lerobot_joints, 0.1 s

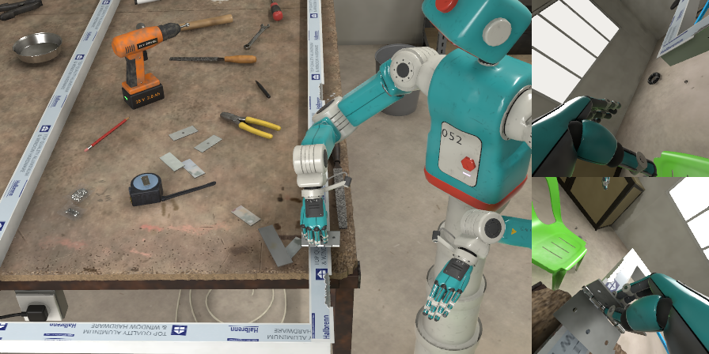R joints 22 42 -25 110 59 -70 -11, 330 -128 966, -5 5 -100, 70 71 0, 0, tips 11 25 83, 17 32 82, 3 33 82, -8 33 80, -17 31 72. L joints -10 22 -20 134 -18 -67 43, 303 131 962, 34 1 -94, -92 -17 -34, 63, tips 10 8 81, 14 -69 82, 3 -70 83, -8 -70 80, -19 -69 68. Torso joints 464. Camera 1088 584 1970, -51 -59 -63, -73 68 -4
{"right_j1.pos": 22.2, "right_j2.pos": 42.4, "right_j3.pos": -24.9, "right_j4.pos": 110.4, "right_j5.pos": 59.1, "right_j6.pos": -70.4, "right_j7.pos": -11.2, "right_grip.pos": 0, "right_thumb_x.pos": 10.8, "right_thumb_y.pos": 24.9, "right_thumb_z.pos": 82.5, "right_index_x.pos": 17.0, "right_index_y.pos": 31.8, "right_index_z.pos": 82.4, "right_middle_x.pos": 3.1, "right_middle_y.pos": 32.6, "right_middle_z.pos": 81.5, "right_ring_x.pos": -8.0, "right_ring_y.pos": 32.5, "right_ring_z.pos": 79.7, "right_little_x.pos": -17.1, "right_little_y.pos": 30.6, "right_little_z.pos": 72.3, "left_j1.pos": -10.4, "left_j2.pos": 21.8, "left_j3.pos": -19.9, "left_j4.pos": 133.9, "left_j5.pos": -18.5, "left_j6.pos": -67.1, "left_j7.pos": 43.1, "left_grip.pos": 100, "left_thumb_x.pos": 10.0, "left_thumb_y.pos": 7.6, "left_thumb_z.pos": 81.3, "left_index_x.pos": 13.9, "left_index_y.pos": -69.4, "left_index_z.pos": 82.1, "left_middle_x.pos": 2.6, "left_middle_y.pos": -69.7, "left_middle_z.pos": 82.7, "left_ring_x.pos": -8.3, "left_ring_y.pos": -70.2, "left_ring_z.pos": 80.2, "left_little_x.pos": -18.6, "left_little_y.pos": -68.7, "left_little_z.pos": 67.6, "t1.pos": 463.8}

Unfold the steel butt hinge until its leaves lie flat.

{"right_j1.pos": 22.2, "right_j2.pos": 42.4, "right_j3.pos": -24.8, "right_j4.pos": 110.5, "right_j5.pos": 59.1, "right_j6.pos": -70.4, "right_j7.pos": -11.1, "right_grip.pos": 0, "right_thumb_x.pos": 11.7, "right_thumb_y.pos": 41.2, "right_thumb_z.pos": 75.3, "right_index_x.pos": 13.4, "right_index_y.pos": 24.5, "right_index_z.pos": 79.0, "right_middle_x.pos": 3.2, "right_middle_y.pos": 30.0, "right_middle_z.pos": 80.0, "right_ring_x.pos": -7.9, "right_ring_y.pos": 31.8, "right_ring_z.pos": 79.4, "right_little_x.pos": -16.4, "right_little_y.pos": 29.6, "right_little_z.pos": 71.5, "left_j1.pos": -10.4, "left_j2.pos": 21.8, "left_j3.pos": -19.9, "left_j4.pos": 133.9, "left_j5.pos": -18.5, "left_j6.pos": -67.1, "left_j7.pos": 43.1, "left_grip.pos": 100, "left_thumb_x.pos": 10.0, "left_thumb_y.pos": 7.6, "left_thumb_z.pos": 81.3, "left_index_x.pos": 13.9, "left_index_y.pos": -69.4, "left_index_z.pos": 82.1, "left_middle_x.pos": 2.6, "left_middle_y.pos": -69.7, "left_middle_z.pos": 82.7, "left_ring_x.pos": -8.3, "left_ring_y.pos": -70.2, "left_ring_z.pos": 80.2, "left_little_x.pos": -18.6, "left_little_y.pos": -68.7, "left_little_z.pos": 67.6, "t1.pos": 463.8}
